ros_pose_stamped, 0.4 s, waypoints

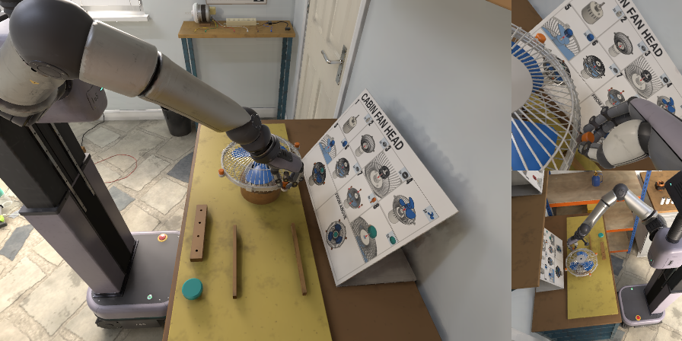R 583 -204 149, 0 0 -100, 100 3 0, 8, tips 13 28 104, 21 50 106, 5 47 105, -8 35 49. Base. Camera 484 -657 630, 4 72 -69, 100 -5 1
pose: {position: {x: 0.5826, y: -0.2045, z: 0.1491}, orientation: {x: 0.697, y: 0.717, z: -0.001, w: 0.000}}
gripper: {position: 0.0075}
thumb: {thumb_x: 0.0129, thumb_y: 0.0284, thumb_z: 0.1044}
index: {index_x: 0.0206, index_y: 0.0499, index_z: 0.1055}
middle: {middle_x: 0.0051, middle_y: 0.0470, middle_z: 0.1049}
ring: {ring_x: -0.0083, ring_y: 0.0355, ring_z: 0.0490}
base: {forward: 0.0000, left: 0.0000, turn_left: 0.000}

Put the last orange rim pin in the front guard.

pose: {position: {x: 0.5851, y: -0.2044, z: 0.1621}, orientation: {x: 0.697, y: 0.717, z: -0.001, w: 0.000}}
gripper: {position: 0.0244}
thumb: {thumb_x: 0.0128, thumb_y: 0.0201, thumb_z: 0.1042}
index: {index_x: 0.0204, index_y: 0.0580, index_z: 0.1054}
middle: {middle_x: 0.0051, middle_y: 0.0574, middle_z: 0.1048}
ring: {ring_x: -0.0083, ring_y: 0.0345, ring_z: 0.0531}
